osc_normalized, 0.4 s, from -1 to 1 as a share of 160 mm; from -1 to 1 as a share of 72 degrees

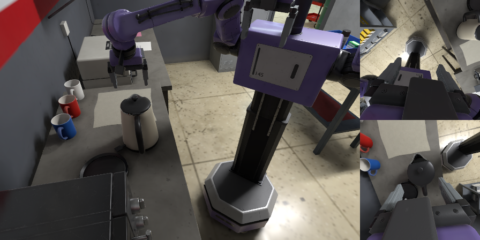R 520 -403 1215, -17 -17 -97, -69 72 0, 94. L 357 -33 1395, 0 0 -100, 0 -100 0, 94. Camera 977 100 1613, -63 -41 -66, -55 84 0

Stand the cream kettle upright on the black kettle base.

[0.135, 0.135, -0.315, 0.000, 0.000, 0.000, -1.00, 0.000, 0.000, 0.000, 0.000, 0.000, 0.000, -1.00]
